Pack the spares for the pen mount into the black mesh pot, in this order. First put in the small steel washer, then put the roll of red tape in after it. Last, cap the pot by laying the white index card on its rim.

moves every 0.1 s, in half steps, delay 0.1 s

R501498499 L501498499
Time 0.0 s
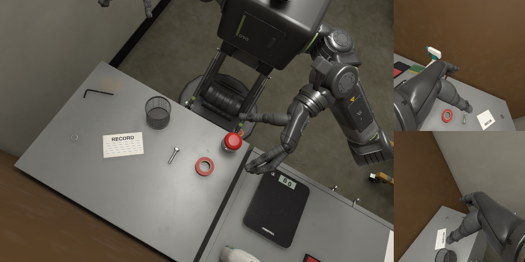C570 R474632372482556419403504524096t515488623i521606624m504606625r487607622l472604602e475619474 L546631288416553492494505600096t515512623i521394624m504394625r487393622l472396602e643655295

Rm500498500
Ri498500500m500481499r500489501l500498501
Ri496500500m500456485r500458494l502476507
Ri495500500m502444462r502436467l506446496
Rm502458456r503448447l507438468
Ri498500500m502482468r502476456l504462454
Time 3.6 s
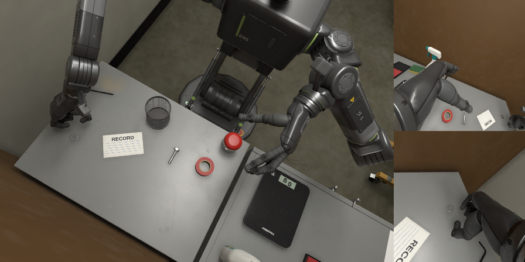C570 R432704318516598488406511467020t517523607i517571608m506544575r490540566l479539559e461624406 L545631288416553492493505600096t515512623i521394624m504394625r487393622l472396602e643655295

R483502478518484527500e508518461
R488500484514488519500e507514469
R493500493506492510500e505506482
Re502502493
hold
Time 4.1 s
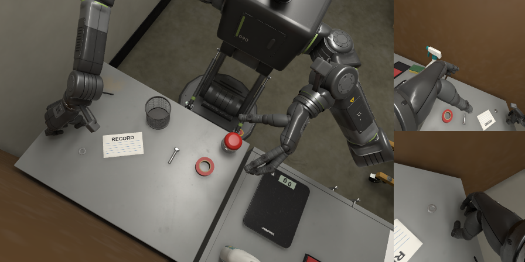C570 R427705314500600500409500458020t517523607i517571608m506544575r490540566l479539559e462628398 L545631288416553492493504600096t515512623i521394624m504394625r487393622l472396602e643655295

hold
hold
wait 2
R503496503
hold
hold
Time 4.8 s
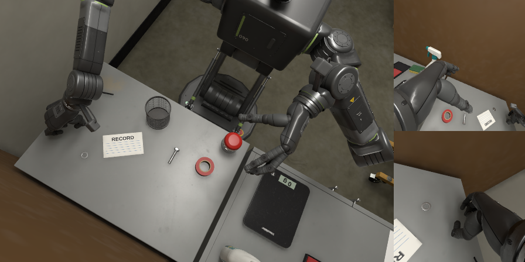C570 R427705314500600500409500458020t517523607i517571608m506544575r490540566l479539559e462627398 L545631288416553492494505600096t515512623i521394624m504394625r487393622l472396602e643655295

hold
R514506509
R526518517
R526530523
R518536524
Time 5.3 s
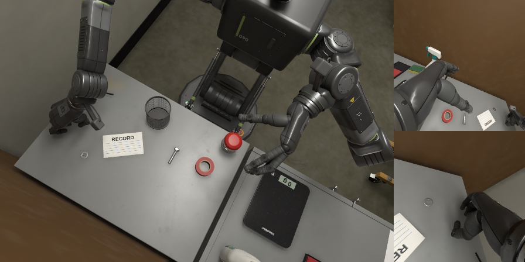C570 R430708316500600500409500458020t517523607i517571608m506544575r490540566l479539559e462627399 L545631288416553492494505600096t515512623i521394624m504394625r487393622l472396602e643655295

R504536520
R496528514
R492518509
R494512505
hold
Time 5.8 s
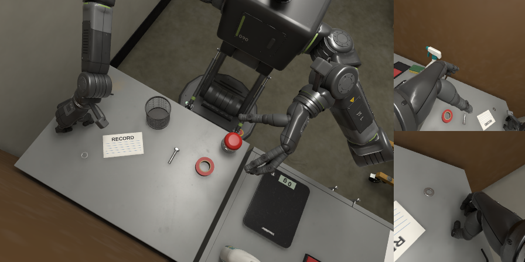C570 R431715319500600500409500458019t517523607i517570607m506544575r490540566l479539559e461628400 L545631288416553492493505600096t515512623i521394624m504394625r487393622l472396602e643655295

R498506504i499502501
hold
hold
R499498496
R501492489i499503501
R501494489
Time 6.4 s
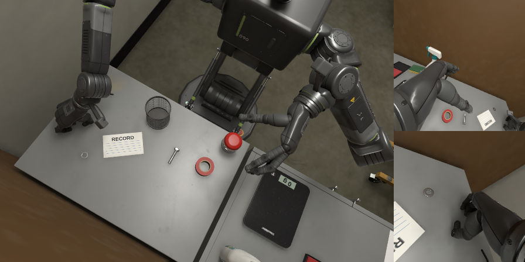C570 R430714319500600500409500458020t517523606i517571607m506544575r490540566l479539559e461629400 L546631288416553492494505600096t515512623i521394624m504394625r487393622l472396602e643655295

R502498496
R503500500i500499500
R504502502t500503500i500497500
Rt501505500i501495500
Ri501495500 L501498501
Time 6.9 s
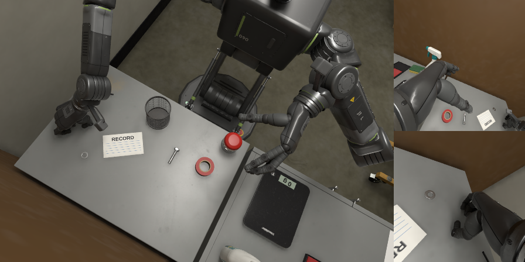C570 R430714318500600500409500458019t517524607i517571607m506544575r490540566l479539559e461629399 L546631288416553492494505600096t515512623i521394624m504394625r487393622l472396602e643655295

R501500501t500503500i500495500
Ri500495501
Ri500496501
Rt500502500i500495501
Rt501503500i501495500
Rt501504500i501495500
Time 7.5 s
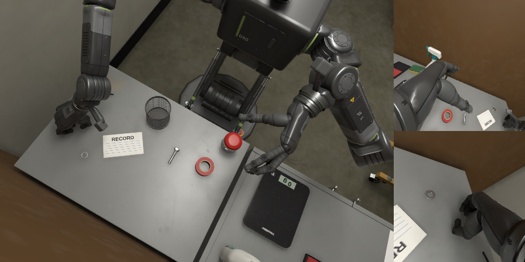C570 R430714318500600500409500458010t517528607i518564608m506544575r490540566l479539559e461629399 L545631288416553492493505600096t515512623i521394624m504394625r487393622l472396602e643655295

Ri500495500
Rt500503500i500495501
Rt499503500
Rt500503500i501495500
Rt500503500i501495500
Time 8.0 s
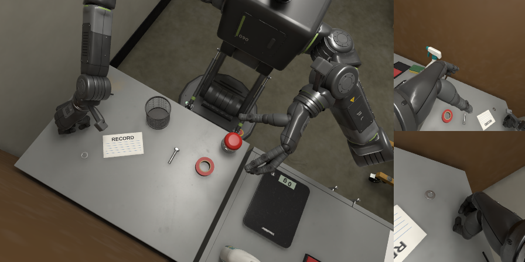C570 R430714318500600500409500458002t518533607i518557608m506544575r490540566l479539559e462629399 L545631288416553492493505600096t515512623i521394624m504394625r487393622l472396602e643655295

Rt500503500i501495500
Rt500504500i500497500
hold
Rt500504500
Rt500505500
hold
Rt500501498i500498499m500500499
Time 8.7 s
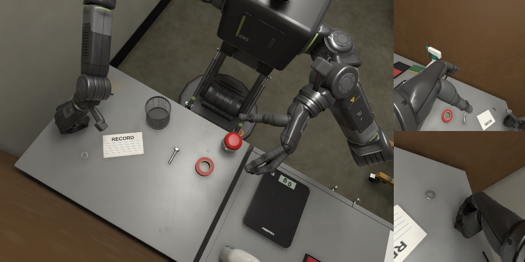C570 R430714318500600500409500458000t517539607i519551608m506544575r490540566l479539559e462629399 L546631288416553492493505600096t515512623i521394624m504394625r487393622l472396602e643655295

Rt501503497i501495497m500500497r500500498l500501498
Rr500500497l501500497
Ri501496498m500500497r500500497l501500497
Rm500500497r500500497l501500498
Rm500500497r500500497l500500498
Rm500500497r500500497l500500498
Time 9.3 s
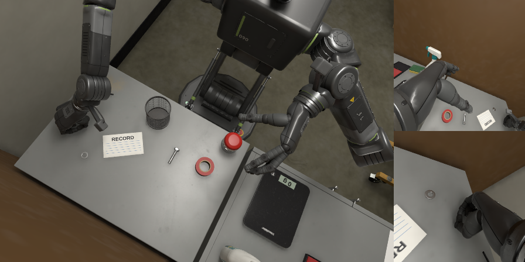C570 R430715318500600500409500458000t518540606i520551607m506544571r490540562l479539556e461629399 L545631288416553492494505600096t515512623i521394624m504394625r487393622l472396602e643655295

Rm500500497r500500497l500501498
R501494501t500502499i500499499m500500498r500500499l500500499
R503484500t500494502i499508501m500500502r500500502l501500502
R505472493497496500500t499486501i497517501m500500506l501498503
R507464481495490497500t499484501i497519500r500501505l500500505
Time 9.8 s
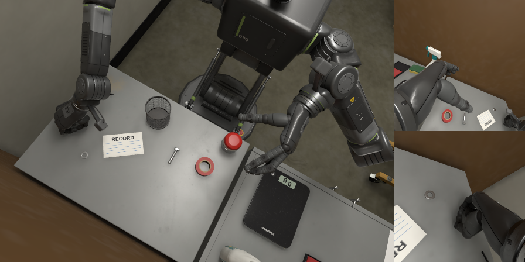C570 R430713318500600500409500458000t517538607i519555607m506544568r490540561l479539555e462629399 L545631288416553492493505600096t515512623i521394624m504394625r487393622l472396602e643655295

R510464467492482494500t500488501m500499504
R514466453489476494500t500494500i499506500m500500502r500501503
R516472446488472492500t500498499r500500502l500500501
R518478442486470491500t500499499
R514484450488472492500
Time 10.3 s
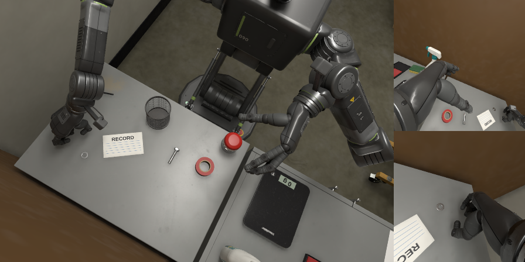C570 R433706307506600493419501442019t517523607i517571608m506544574r490541566l478539559e462629399 L545631288416553492493505600096t515512623i521394624m504394625r487393622l472396602e643655295

R512486460489478494500
R509490474492486497500
R505494488
R503496497497498500500
hold
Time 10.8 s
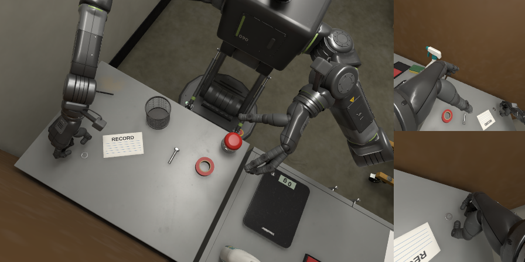C570 R435704299511599488427500431020t517523607i517571608m506544574r490541566l478539559e461633397 L545631288416553492494505600096t515512623i521394624m504394625r487393622l472396602e643655295

hold
R507510496e499512493
R513524488
R516536485
R515536487
R512532492
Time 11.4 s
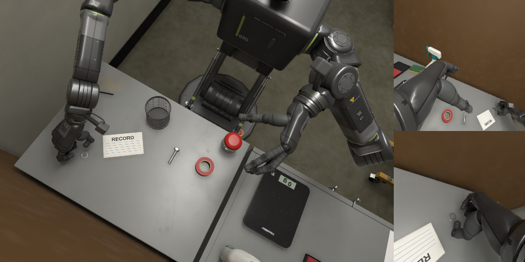C570 R437708297512599487427500431020t517523607i517571608m506544574r490541566l478539559e461635395 L545631288416553492493505600096t515512623i521394624m504394625r487393622l472396602e643655295

R507526499
R504518502
R501512501
hold
hold
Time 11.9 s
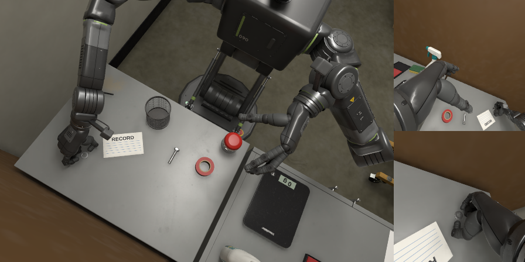C570 R439714296512598487427500431020t517522606i517571608m506544574r490541566l478539559e462637392 L545631288416553492494505600096t515512623i521394624m504394625r487393622l472396602e643655295

hold
Rt500503500i500497500
Rt500505500i500495500
hold
Ri500495500
Ri500495500
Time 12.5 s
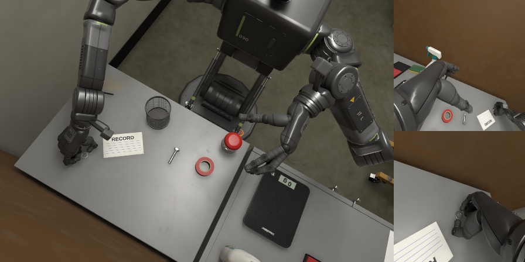C570 R439715296512598487427500431014t517526606i517567608m506544574r490541566l478539559e462637392 L545631288416553492494505600096t515512623i521394624m504394625r487393622l472396602e643655295

Rt500502500i500495500
Rt501503500i501495500
Rt501503500i501495500
Rt500500499i500499499
Rt500503499i500497498m500500498r500500498l501500499
Rt500503498m500500497r500500497l501500497
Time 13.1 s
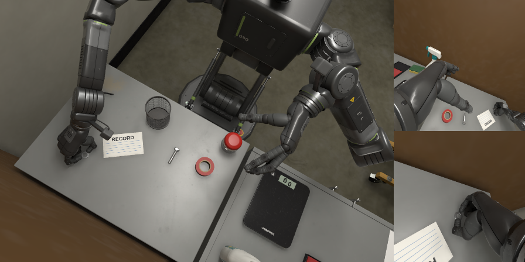C570 R439715296512598487427500431010t518528606i518562608m506544574r490541566l478539559e462637392 L545631288416553492494505600096t515512623i521394624m504394625r487393622l472396602e643655295

Rt500504499i501496499m500500497
Rm500500497r500500497
Ri501495498m500500497r500500497l500500498
hold
Rm500500497r500500497l500501498
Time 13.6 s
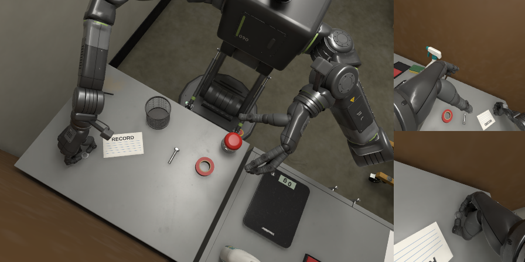C570 R439714296512598487427500431009t518529607i518563608m507544569r490540561l479539555e462637392 L546631288416553492494505600096t515512623i521394624m504394625r487393622l472396602e643655295

R501498501
R501490501m500500497r500501498l500501498
R501478501
R503462503t500501499i501496499r499501499l500501499
R508444506500498500500m500500501r499501500
R516426509500494500500l500500501
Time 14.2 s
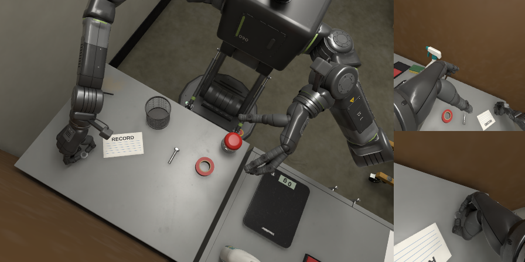C570 R439711296512599487427500432009t518529607i518563608m507544565r490541559l479540553e462636393 L545631288416553492494505600096t515512623i521394624m504394625r487393622l472396602e643655295

R526412517500490500500m500500502r500500501e495466537
R536402522499486499500r500500501l501499502
R542398529499484499500
R549400531500482497500
R559408536500482497500
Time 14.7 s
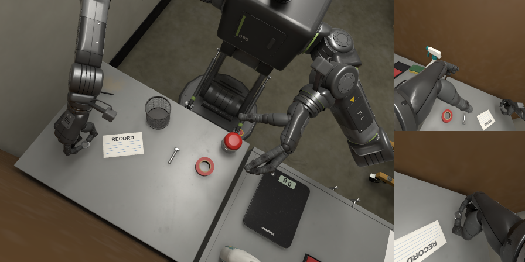C570 R445691300513598488433499426009t518529607i518562609m507544567r490542560l479540554e461626402 L545631288416553492494505600096t515512623i521394624m504394625r487393622l472396602e643654295

R570420542500480497500t500502498i500496498
R582438550500480500500l500501499e497478556
R590458556500480500500i500495498m500500499r500500499
R596480559500482497500t500503498m500500498r500500498l500501498
R598496560500482497500
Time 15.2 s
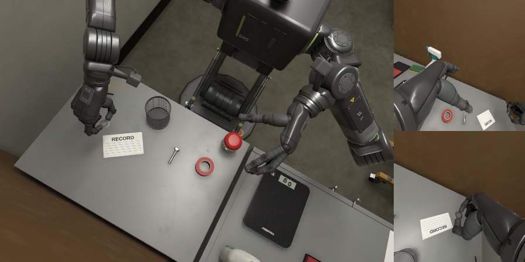C570 R462673311515598489446499416009t518529607i518562609m507544567r490542560l479541554e461619416 L545631288416553492494505600096t515512623i521394624m504394625r487393622l472396602e643655295

R600508561500482497500m500501498r500501498
R600518561500482497500i501495497
R590526556500482497500e494508529
R581530549501484499500e493510519
R564528539501488499500
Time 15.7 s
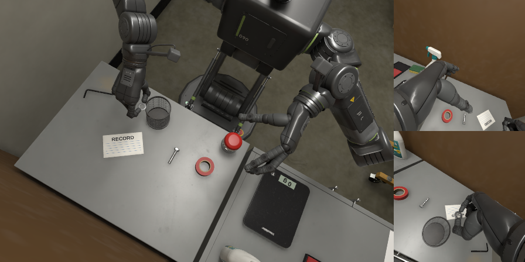C570 R486676325518598491459500409009t518529607i518563609m507545565r490543557l478541552e460618426 L546631288416553492494505600096t515512623i521394624m504394625r487393622l472396602e643655295

R548522530500492500500t500501498i501496498
R531516520499494499500m500499502r500499501l500500501
Rt499500499r500499502l500499502
R505500503501498499500m500499503
R501498501r500500502
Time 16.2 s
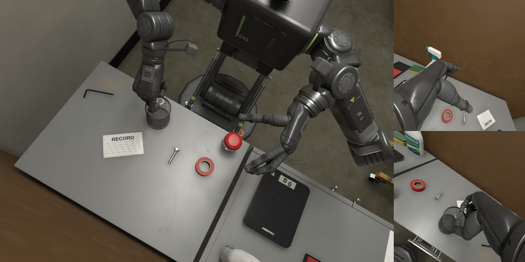C570 R496681332519598492466499406009t518529606i518563608m507544566r490542558l478541553e460619428 L545631288416553492494505600096t515512623i521394624m504394625r487393622l472396602e643655295

hold
R501500501
R499510499
R495522494
R496530496
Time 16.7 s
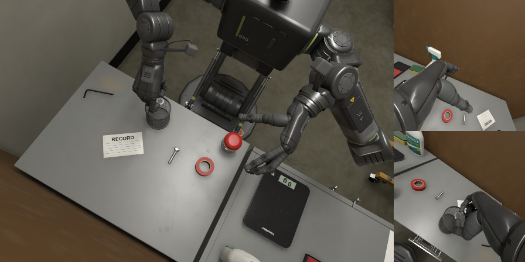C570 R496682331520598493466500406009t517528607i518562608m506544568r490542560l478540554e460619427 L545631288416553492494505600096t515512623i521394624m504394625r487393622l472396602e643655295

R499532499
R501528501
R501520501t500501499i500498499
R501510501i500499500
Rt500499500i500501500
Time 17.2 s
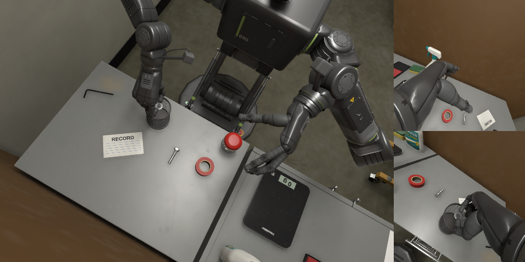C570 R496689331520598493466500406009t517528607i518562608m506544568r490542560l478540554e459621425 L545631288416553492493505600096t515512623i521394624m504394625r487393622l472396602e643655295

Rt500498500
Rt500497500i500502499
Rt499496500i499506500m500500502r500500502l500500502
Rt500499500m500500504
Rm500500505l500500503
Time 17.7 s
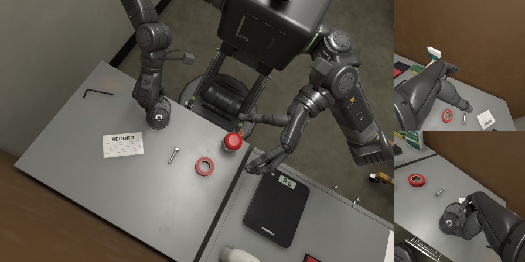C570 R496690331520598493466500406014t517525606i518565608m506544568r490542561l478540555e459621425 L545631288416553492494505600096t515512623i521394624m504394625r487393622l472396602e643655295

Rm500500504r500500502
Rr500500502
R501496501r500500502l501500501
R501484501m500500501
R501468501r500499501
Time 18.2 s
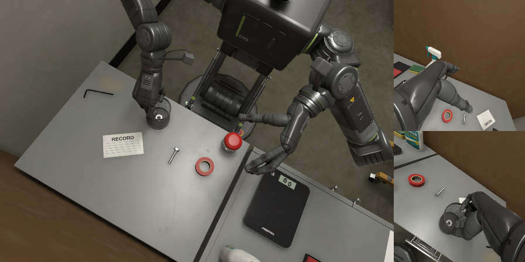C570 R496689331520598493466500406015t517526606i517569608m506543574r490542564l478540558e459621425 L545631288416553492494505600096t515512623i521394624m504394625r487393622l472396602e643655295

R501448501r500499501l500499501
R501436501
R501428501r500499501e508484515
R501432501e506488513
R501452501
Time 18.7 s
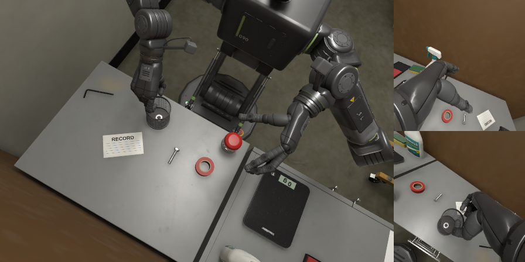C570 R495676331520598493466500406015t517526606i517569608m506543574r490540566l478539559e460617428 L545631288416553492494505600096t515512623i521394624m504394625r487393622l472396602e643655295

hold
hold
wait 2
Li499500500m500507500r500502500
Li497500500m500533494r500520501l501508504
Li495500500m501556473r501552487l503537506
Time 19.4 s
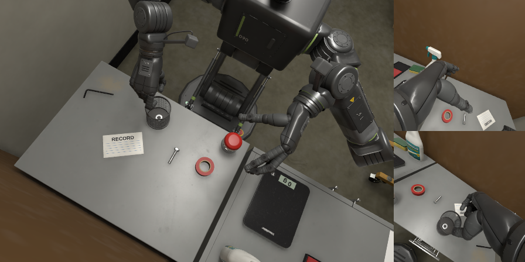C570 R495672331520598493466500406015t517526606i517569608m506543574r490540566l478539559e461616429 L545631288416553492494505600096t515512623i521394624m504395625r487394622l472396602e643655295

Li495500500m502551457r502563458l507561486
Lm501529460r502543447l506554461
Lr502515460l505528455
Lr501501486l501504473
Lm501500495r500500498l500500491
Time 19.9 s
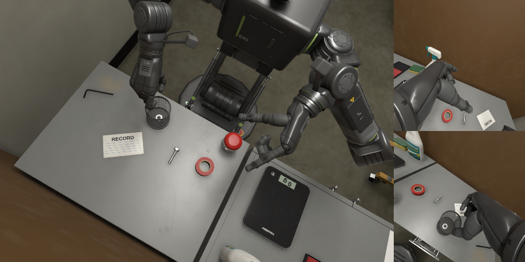C570 R495672331520598493466500406015t517526606i517569608m506543574r490540566l478539559e461616429 L545631288416553492493505600072t515512623i515395624m506456580r490460572l479462572e643655295

Lr500500498
Lr500499497l500500498
Lm500500499r500500498
Lt500498501i500506502r500500498l500499497
R492506512492504497500 L501512501500502497500t500493502i500513502
R477514526485508492500 L499530499500504494500t500488501i500516501
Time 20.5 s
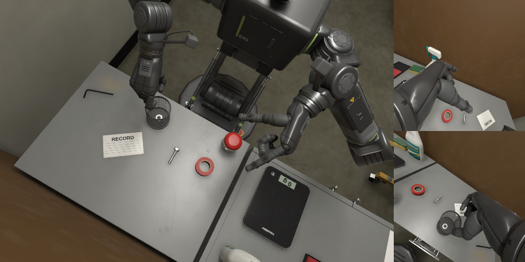C570 R495672331520598493466500406015t517526606i517569608m506543574r490540566l478539559e461616429 L545631288416553492494505600072t515512623i515395624m506456575r490460567l479461562e643655295

R462526539477512486500 L497554497500506492500t500487501i500512500
R453532547470514481500 L495572494501508489500t500490500i500509500
R450536549466516480500 L495590494501510486500i500511500e522540507
R452534548466518480500 L493598493501510483500t500497498i500511500e525540507
R455534546469518480500 L495602491500512482500t500492499i500511499e521538508
